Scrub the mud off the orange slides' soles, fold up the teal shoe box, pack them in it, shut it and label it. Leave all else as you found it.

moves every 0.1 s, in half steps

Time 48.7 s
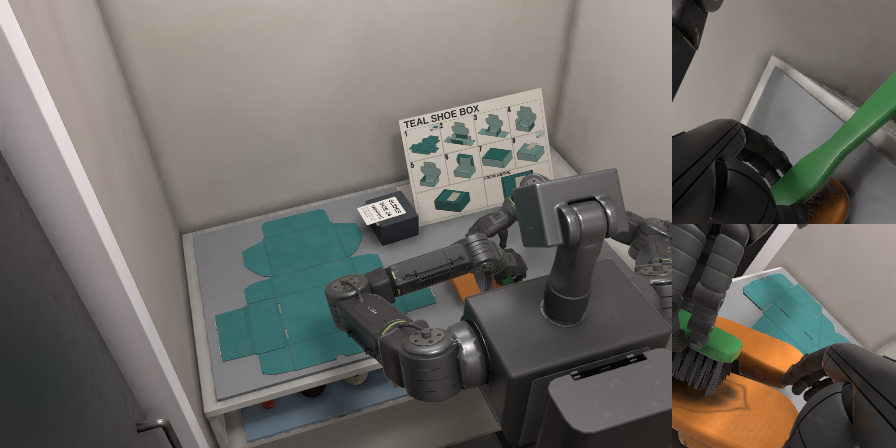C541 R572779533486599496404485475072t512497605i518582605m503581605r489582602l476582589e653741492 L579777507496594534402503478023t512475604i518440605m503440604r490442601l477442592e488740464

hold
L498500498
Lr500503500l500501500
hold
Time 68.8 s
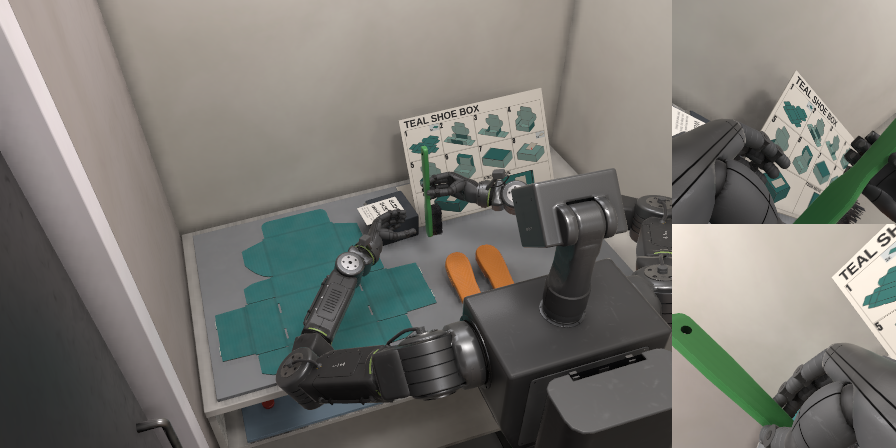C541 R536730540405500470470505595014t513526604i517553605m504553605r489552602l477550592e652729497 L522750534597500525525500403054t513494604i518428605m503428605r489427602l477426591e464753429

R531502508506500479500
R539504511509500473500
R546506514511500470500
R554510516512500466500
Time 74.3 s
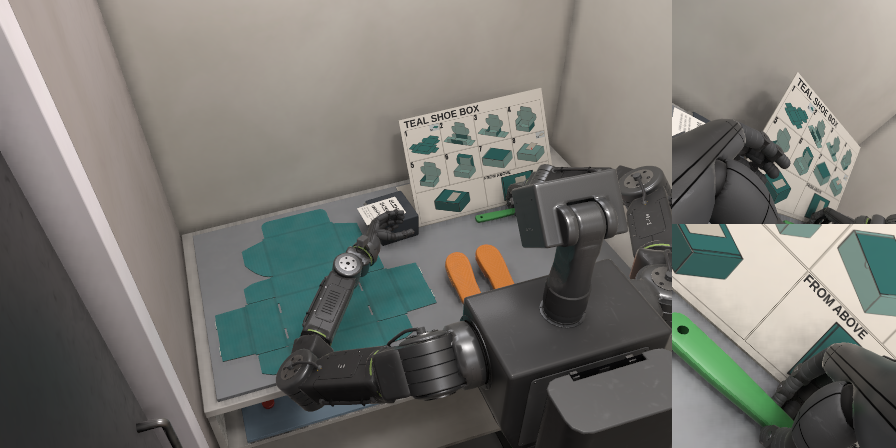C541 R602790583499600502475497597014t513526604i518553605m504553604r490552602l477550592e645714502 L521750534597500526526500403054t513494604i518428605m503428605r489427602l477426591e464754428

Rt500506498i500496499m500498499r500499500
Rt500499500i500501500m500501500r500501500
Rt500499500m500501500r500502500l500502500
Rt500499500i500502500m500502500r500502500l500503500
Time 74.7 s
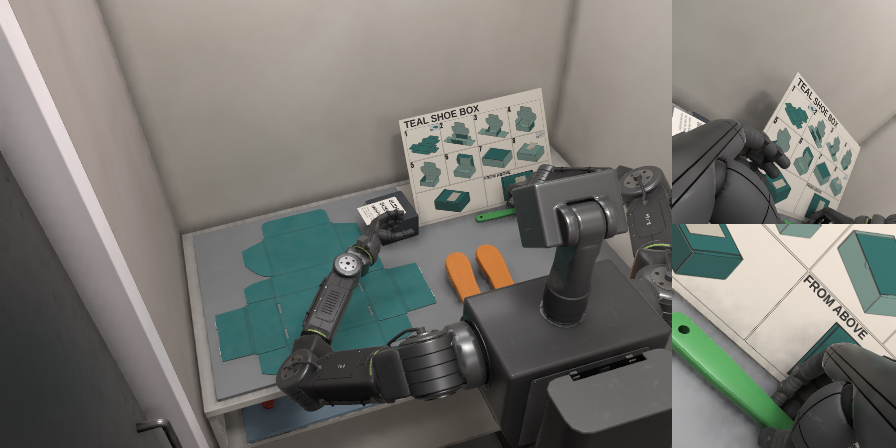C541 R602790583499600502475497597018t514524604i518555605m504554605r490554602l477551592e645714502 L521750534597500526526500403054t513494604i518428605m503428605r489427602l477426591e464754428

Rt500498500i500502500m500502500r500503500l500503500
Rt500493500i500505500m500506500r500506500l500507500
Rt499491500i500506500m500506500r500507500l500509500
Rt499492500i500504500l500509500
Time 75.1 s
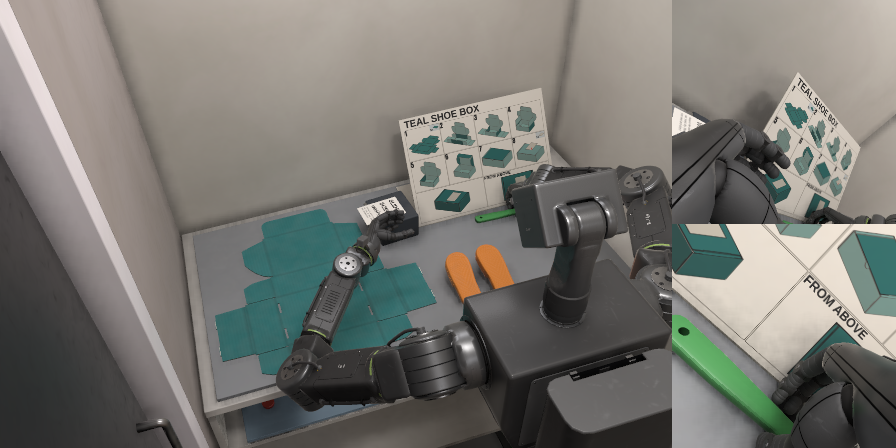C541 R602790583499600502475497597028t513519604i518560605m504560605r490560602l477558592e645714502 L521750534597500526526500403054t513494604i518428605m503428605r489427602l477426591e464754428

Rt499494501
Ri499500500
hold
Rt499499500
Rt499500500
R500498498m500500501
R501490496t499501500
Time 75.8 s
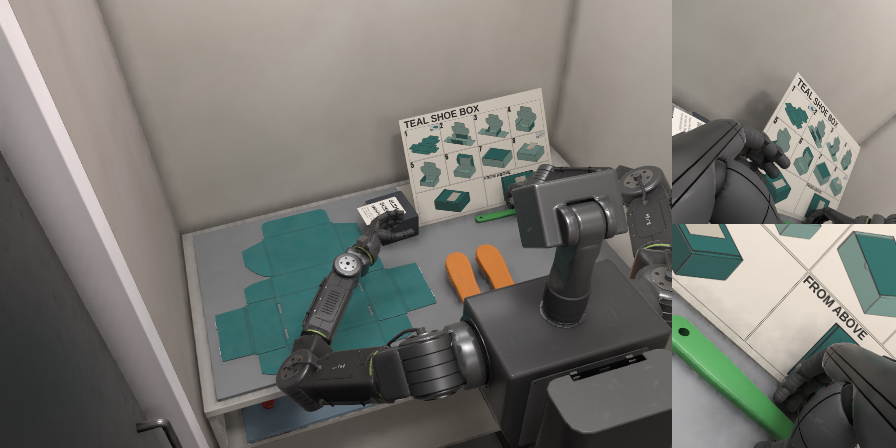C541 R602790583499600502475498597034t512515605i517561605m504562605r490562602l477564592e645714502 L521750534597500526526500403054t513494604i518428605m503428605r489427602l477426591e464754428

R501478494
R504464491t500502500
R502452486t501502500e517468497
R500442478
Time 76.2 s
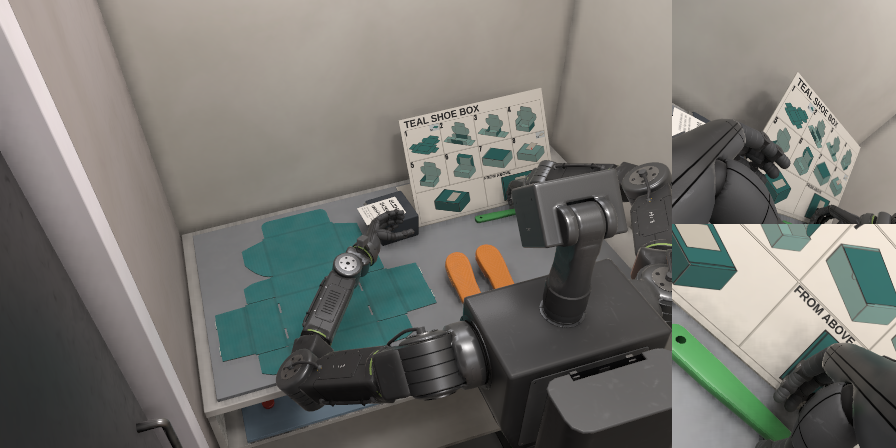C541 R602786583499600503475497597033t512516605i517561605m504561606r490562602l477564592e647711501 L521750534597500525525500403054t513494604i518428605m503428605r489427602l477426591e464754428

R495438469
R491434458
R489432449
R487436449e529456483
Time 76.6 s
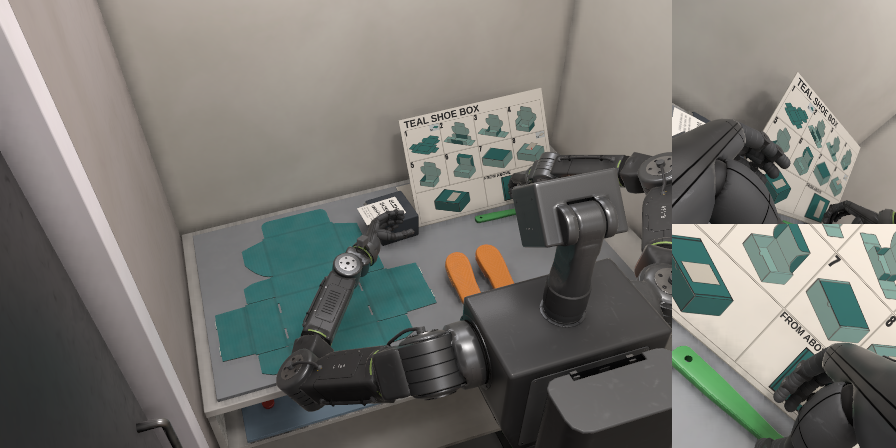C541 R601775577499600503475497597032t513517605i517561605m504561606r490562602l477564592e653703499 L521750534597500525525500403054t513494604i518428605m503428605r489427602l477426591e464754428

R490446454
R491466468
R497482483
hold
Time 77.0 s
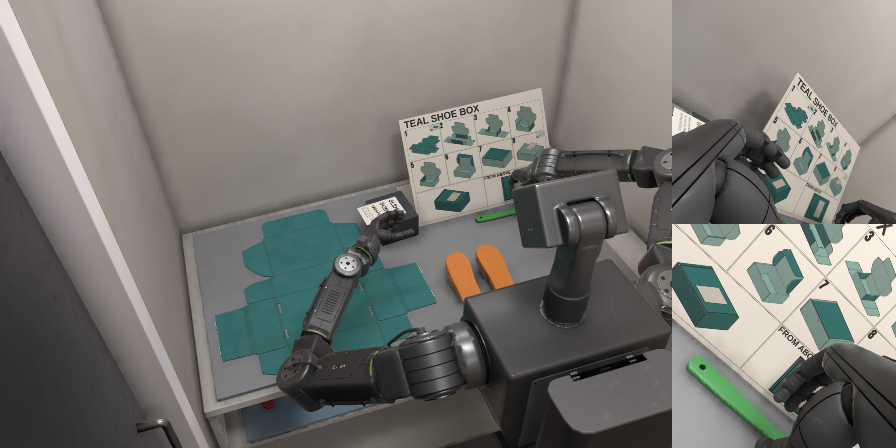C541 R600768571499600503475497597032t513517605i517561605m504561606r490562602l477564592e656698497 L521750534597500525525500403054t513494604i518428605m503428605r489427602l477426591e464754428

hold
hold
hold
E508501
E532505
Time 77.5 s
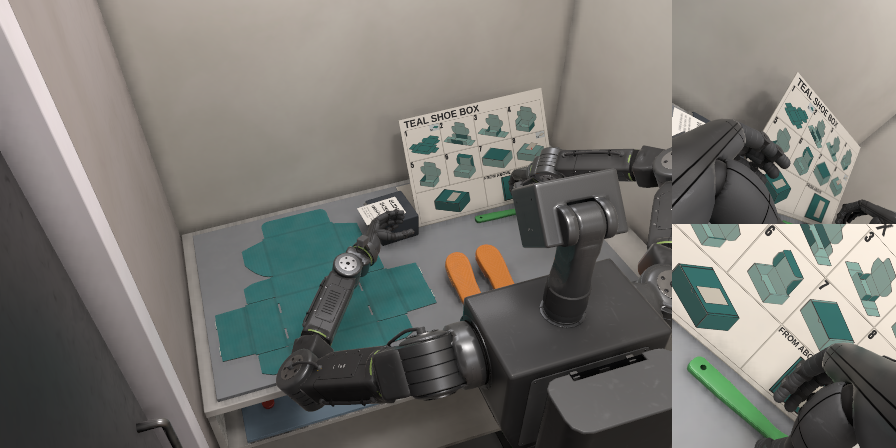C541 R600768571499600502475497597032t513517605i517561605m504561606r490562602l477564592e656698497 L521750534597500526526500403054t513494604i518428605m503428605r489427602l477426591e464754428

E565510
E594515
E609517
E605517
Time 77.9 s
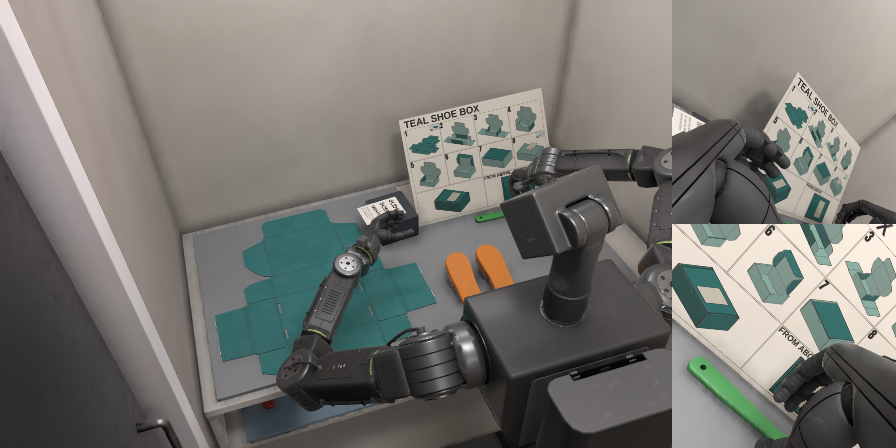C541 R600768571499600502475497597032t513517605i517561605m504561606r490562602l477564592e656698497 L521750534597500526526500403054t513494604i518428605m503428605r489427602l477426591e464754428

E581513
hold
hold
hold
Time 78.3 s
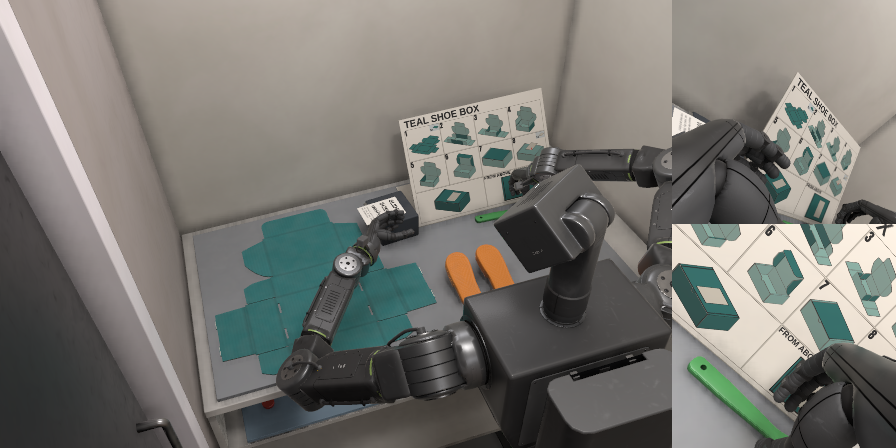C541 R600768571499600502475497597032t513517605i517561605m504561606r490562602l477564592e656698497 L521750534597500526526500403054t513494604i518428605m503428605r489427602l477426591e464754428

hold
hold
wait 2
Ll500501501
Lt500503501i499496501m500508498r500503499
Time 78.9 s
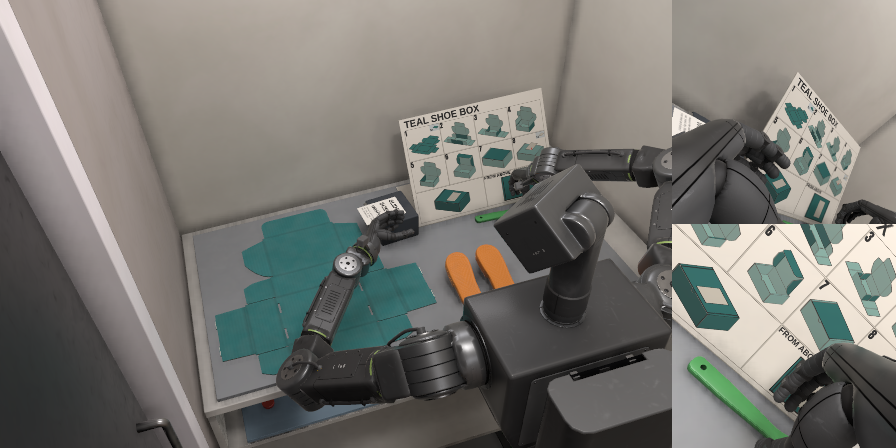C541 R600768571499600502475497597032t513517605i517561605m504561606r490562602l477564592e656698497 L521750534597500526525500403054t513494604i518427605m503428605r489428602l477426592e464754428

Lt500508501i497490501m500522488r500517494l501511501
Lt500513500i496486499m501530472r501534477l504530493
Lt500513498i496489497m502525464r502532463l505538474
Lm501513475r501519462l503526462
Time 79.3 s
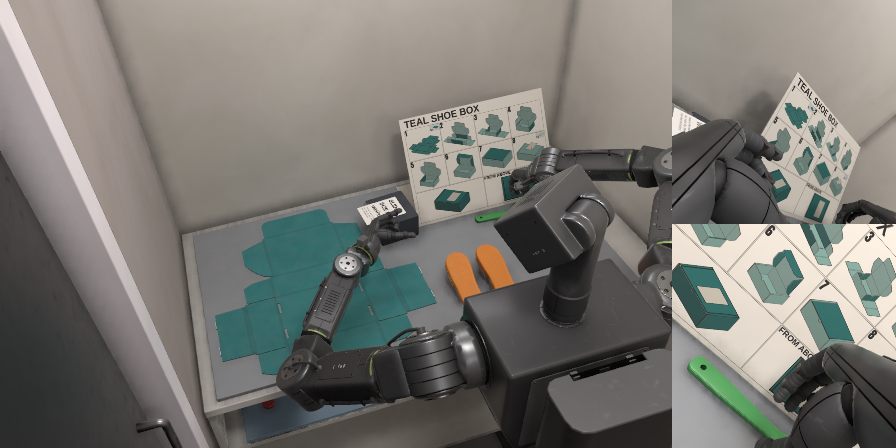C541 R600768571499600502475497597032t513517605i517561605m504561606r490562602l477564592e656698497 L521750534597500526526500403058t513508604i513414605m505462572r490464571l482464575e464754428

Lm501504489r501506480l501510470
Lm500501494r501501492l500500485
Lr500499497l500500494
Lm500500497r500499497l500500496
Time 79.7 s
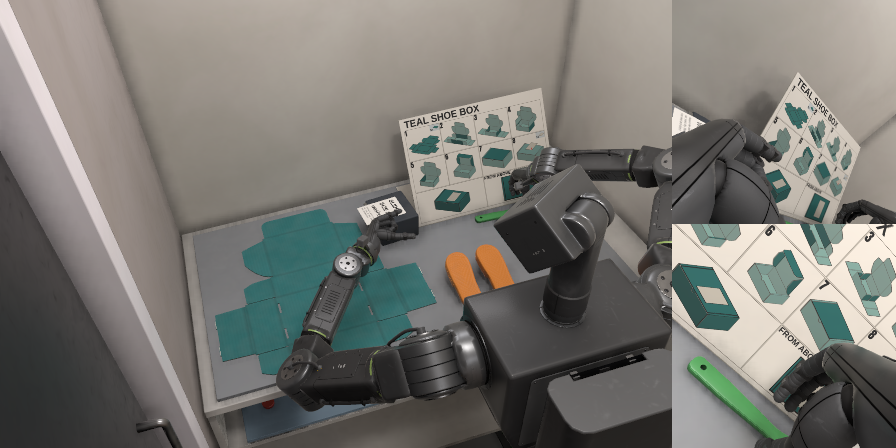C541 R600768571499600502475497597032t513517605i517561605m504561606r490562602l477564592e656698497 L521750534597500526526500403059t513510603i513415605m505464563r492466556l482467552e464754428

Ll501500498
hold
hold
hold
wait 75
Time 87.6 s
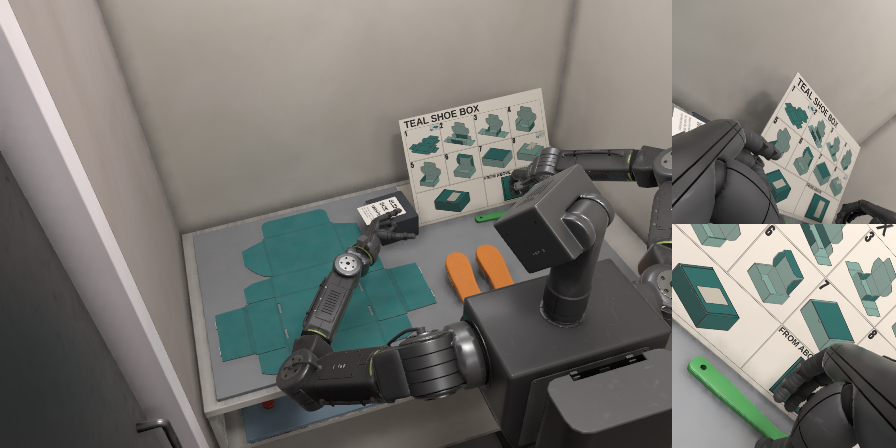C541 R600768571499600502475497597032t513517605i517561605m504561606r490562602l477564592e656698497 L521750534597500526526500403060t513510603i513412604m505463563r492466555l482467550e464754428

R487492487500494500500t500498500i500502500m500502500r500502500l500502500 L492498491500500506500t500493501i500503501
R472486474500490500500t500493500i500508500m500508500r500508500l500507500 L482498481498498513500t500490499i500508499
R454476461500484500500t500490500i500511500m500510500r500510500l500508500 L471498473497498520500t500487493i500512493
R441468451500478500500i500508500 L464500465497498523500t500487487i500512488
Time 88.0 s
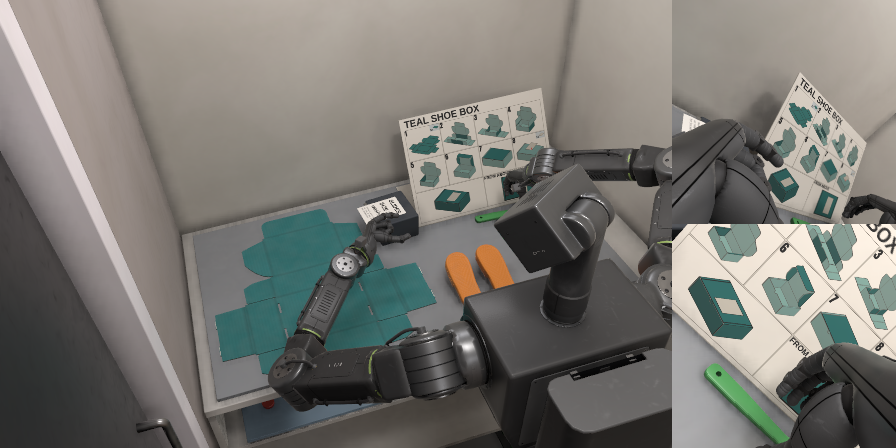C541 R595766567499600502469498595048t512510605i517570606m503570606r490570602l477571592e656697496 L518751531596507526526500404041t513497600i513425601m505463563r492466555l482467550e461751426

R432462441500474500500e490476501 L457500461495498527500t500489489i500510488
R425460434499472499500l500501500 L453498457495498530500t500496498i500503499
R419460431499470499500l500501500 L448498452494498534500t500491498i501509498m500500498r500500498l500500498
R415460429499468499500l500501500 L444498448494498537500t500497498i500502498m501500500r500501500l500500499
